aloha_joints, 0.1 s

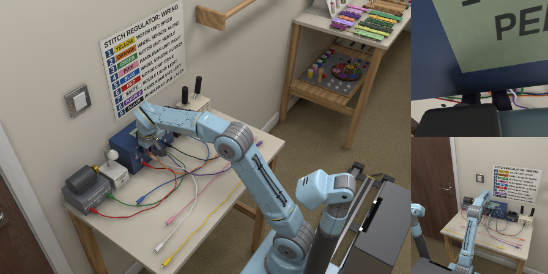R joints -4 31 3 70 -27 84 -17, 654 61 932, 14 0 -99, 0 -100 0, 11. Torso joints 310. Base. Camera -134 749 1939, 44 -59 -67, -80 -59 -1
[-0.077, 0.550, 0.051, 1.219, -0.467, 1.465, -0.295, 0.16, 0.310, 0.000, 0.000, 0.000]

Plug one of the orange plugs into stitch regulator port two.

[-0.076, 0.543, 0.050, 1.230, -0.465, 1.460, -0.291, 0.01, 0.310, 0.000, 0.000, 0.000]
